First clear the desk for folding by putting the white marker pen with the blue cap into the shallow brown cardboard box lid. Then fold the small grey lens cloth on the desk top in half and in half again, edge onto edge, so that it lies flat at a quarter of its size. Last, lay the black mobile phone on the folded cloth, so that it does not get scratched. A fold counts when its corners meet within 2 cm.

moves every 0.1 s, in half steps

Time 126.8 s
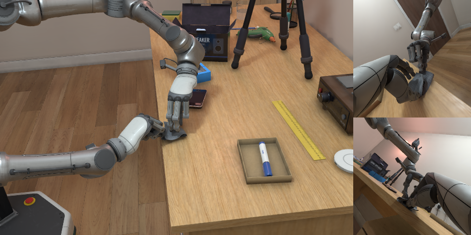C533 R479660474563556554543417536000t517544636i518557636m507549568r488546560e371617397 L491659482495596471521529593044t514479634i525419636m507419635r489456572e443590577

Rt503521493
Rt503521493
Rt503521493
Rt503521493
Rt503521493 L496498499
Rt503521493
Rt503521493 L496498499
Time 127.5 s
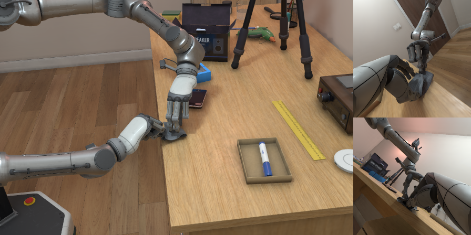C533 R479660474563556554543417536000t517544636i518557636m507549568r488546560e371617397 L490659482494596472521529593044t514479634i525419636m507419635r489456572e443590577

Rt503521493 L497498500499500502500
Rt503521493 L497498500
Rt503521493
Rt503521493
Rt503521493
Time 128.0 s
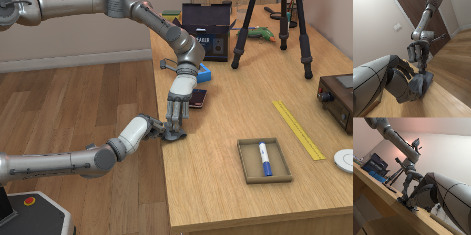C533 R479660474563556554543417536000t517544636i518557636m507549568r488546560e371617397 L490659482494595471520530593044t514479634i525419636m507419635r489456572e443590577

Rt503521493 Le501518496
Rt503521493 Le493540500
Rt503521493 Le487558500
Rt503521493 Le487562498
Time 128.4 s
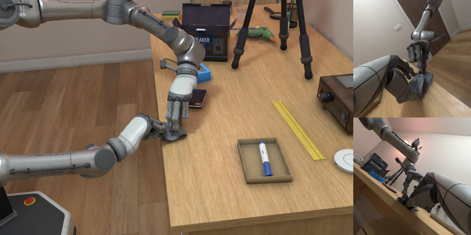C533 R479660474563556554543417536000t517544636i518557636m507549568r488546560e371617397 L490659482493595471521530593044t514479634i525419636m507419635r489456572e441597577

Rt503521493 Le488564493
Rt503521493 L498490499501496498500e490542497
Rt503521493 L497478498501492498500
Rt503521493 L493472500500484500500
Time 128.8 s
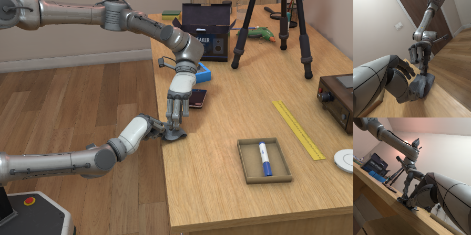C533 R479660474563556554543417536000t517544636i518557636m507549568r488546560e371617397 L490656481495596471517529594044t514479634i525419636m507419635r489456572e438604578

Rt503521493 L490478500500476500500
Rt503521493 L488486499498470499500
Rt503521493 L488492499498466499500
Rt503521493 L488496499498464499500
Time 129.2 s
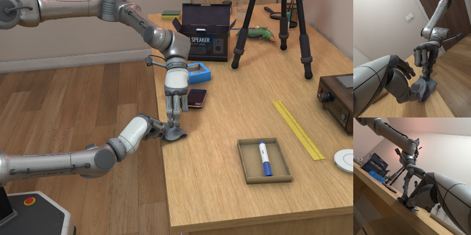C533 R479660474563556554543417536000t517544636i518557636m507549568r488546560e371617397 L489654481502596471494529595044t514479634i525419636m507419635r489456572e435597585

Rt503521493 L487496498498464499500
Rt503521493 L487498498498464499500
Rt503521493 L484500498498466499500
Rt503521493 L479500494498466499500
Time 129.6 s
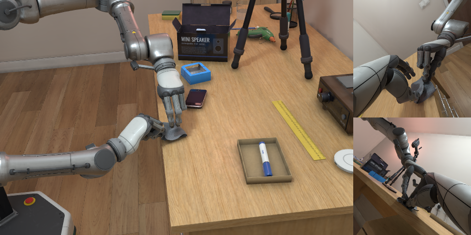C533 R478660474563556554543417536000t517544636i518557636m507549568r488546560e371617397 L487654481509596472470529591044t514479634i525419636m507419635r489456572e432588590

Rt503521493 L480500493498466499500
Rt503521493 L487500498498466499500
Rt503521493 L490500500498468499500
Rt503521493 L493500500500474497500
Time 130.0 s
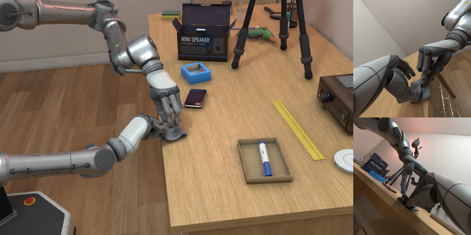C533 R479660475563556554543417536000t517544636i518557636m507549568r488546560e371617397 L484654480515595474450530581044t514479634i525419636m507419635r489456572e424608592

Rt503521493 L494500498500482497500
Rt503521493
Rt503521493
Rt503521493
Rt503521493 L497496500500498500500
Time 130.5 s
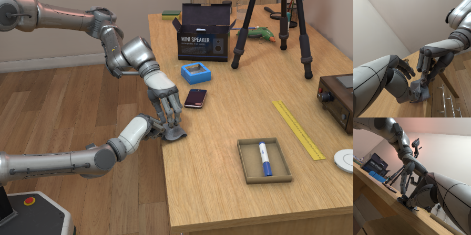C533 R479660475563556554543417536000t517544636i518557636m507549568r488546560e371617397 L484654480518595475446531578044t514479634i525419636m507419635r489456572e421615591

Rt503521493
Rt503521493
Rt503521493
Rt503521493
Rt503521493
Rt503521493 L500498500
Rt503521493
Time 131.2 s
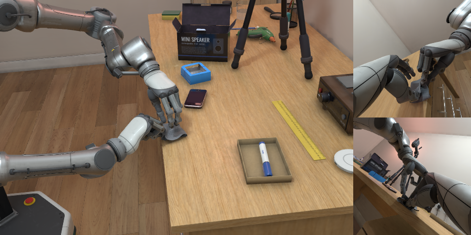C533 R478660474563556554543417536000t517544636i518557636m507549568r488546560e371617397 L484654480518595475445531577044t514479634i525419636m507419635r489456572e421615591

Rt503521493
Rt503521493
Rt503521493
Rt503521493 L496498499
Rt503521493 L493504502
Rt503521493 L490510503
Rt503521493 L493512500
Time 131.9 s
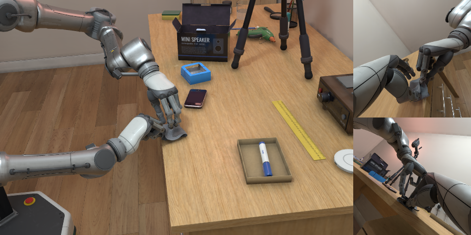C533 R479660474563556554543417536000t517544636i518557636m507549568r488546560e371617397 L484655481518595475445531577044t514479634i525419636m507419635r489456572e421616592

Rt503521493 L495512496
Rt503521493 L498510493
Rt503521493 L497508490
Rt503521493 L497506490
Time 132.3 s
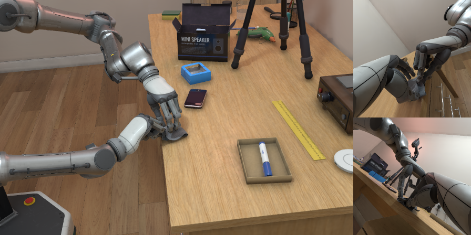C533 R479660474563556554543417536000t517544636i518557636m507549568r488546560e371617397 L483658480518595475445531577044t514479634i525419636m507419635r489456572e420619590

Rt503521493 L498506493
Rt503521493
Rt503521493
Rt503521493
Rt503521493
Rt503521493
Rt503521493
Rt503521493i503483494
R497492500t502513495i502490496m500499503r501499503
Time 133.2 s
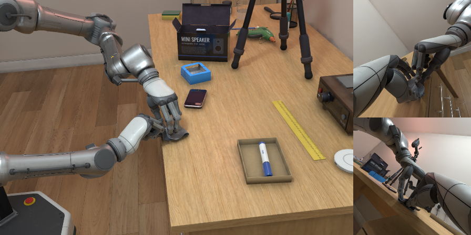C533 R479660474563556554543417536000t517544636i518557636m507549568r488546560e371617397 L483659479518595475445531577044t514479634i525419636m507419635r489456572e420620589

R497488500t500500498i500501499m500498508r501497507 Lt500501499
Rt499492498i499509500m500499508r500498506
R494494498t499492498i498512500m500500507r500499506
R484496491t499493498i498512498m500500505r500500506
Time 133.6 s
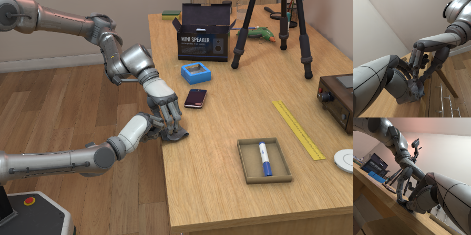C533 R478658474563556554543417536001t516538634i517562636m507547576r489544567e371616396 L483659479518595475445531577045t514480633i525419636m507419635r489456572e420620589

R478496483t499497500i499505499m500500502 Lt500500501
R472496477i500501500m500500502
R471496478501500498500t500497501i500502501
R473494480501506498500
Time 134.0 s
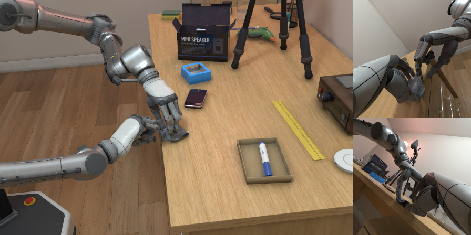C533 R474658471563556554543417536007t516534634i517567635m507547579r489544572e366618389 L483659478518595475445531577045t514480634i525419636m507419635r489456572e420620589

R475490484501510498500
R474484485502516497500
R475482484504520495500
R478484486504518495500
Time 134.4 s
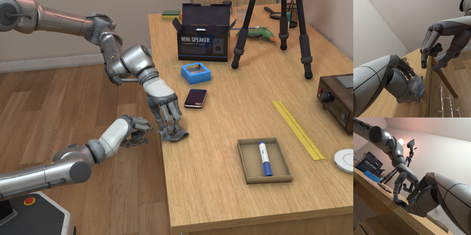C533 R469655466570554547545416530010t515532635i517569636m507547580r489544572e356629384 L483659479518595475445531577045t514480634i525419636m507419635r489456572e420620589

R486488489502512497500
R491494496501506498500
hold
hold
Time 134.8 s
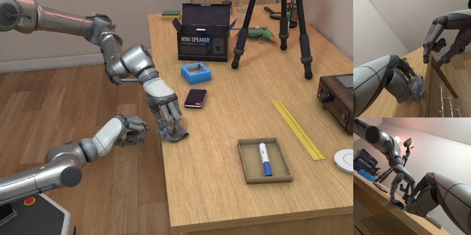C533 R467654465573553543546415527010t515532635i517569636m507547580r489544572e351636385 L483659479518595475445531577045t514480634i525419636m507419635r489456572e420620589

L497496500
L499484502
L499472504
L503464512
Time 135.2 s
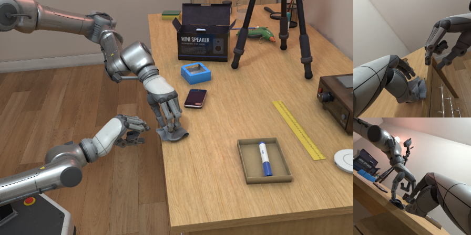C533 R467654465573553543546415527010t515532635i517569636m507547580r489544572e351636385 L484656479518595475445531577045t514480634i525419636m507419635r489456572e421618590

L510464520
L520462530
L527464538
L525470534
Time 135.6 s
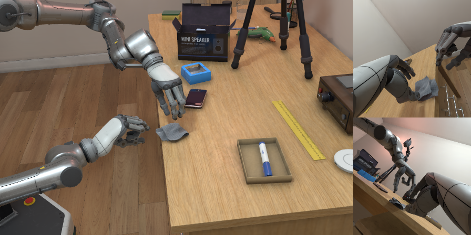C533 R467654465573553543546415527010t515532635i517569636m507547580r489544572e351636385 L488649485518595475445531578045t514480634i525419636m507419635r489456572e422607595

L516478522
R498498499 L507486510
hold
hold
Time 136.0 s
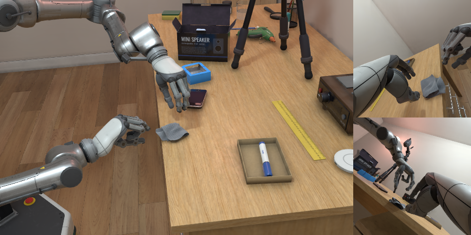C533 R467654465573553543546415527010t515532635i517569636m507547580r489544572e351635385 L490646488518595475445531577045t514480634i525419636m507419635r489456572e422601596

L497498500
hold
L497498498502496501500
L496498495501488506500
L496498492503480510500
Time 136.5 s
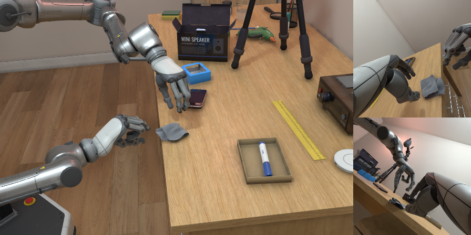C533 R467654465573553543546415527010t515532635i517569636m507547580r489544572e351635385 L490647488516596476439529574045t514480634i525419636m507419635r489456572e422603595

L497498490505474514500
L497498488505470516500
L495500486504468518500
L495500486504468518500
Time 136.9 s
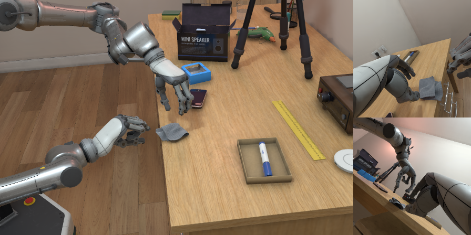C533 R467654465573553543546415527010t515532635i517569636m507547580r489544572e351636385 L490647486510598481424519562045t514480634i525419636m507419635r489456572e426610590

L497498488505468516500
L497498488505468516500
L497498488505466516500
L497500488505466516500
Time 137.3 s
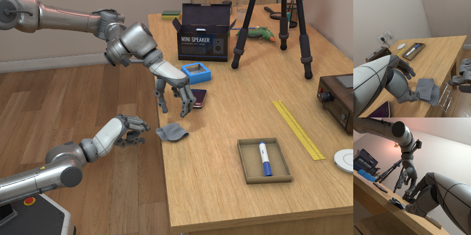C533 R467654465573553543546415527010t515532635i517569636m507547580r489544572e351636385 L489647483500599486408505538045t514480634i525419636m507419635r489456572e431614582

L497500488505468516500
L497500488506468519500
L496498489506468519500
L497498488505468516500
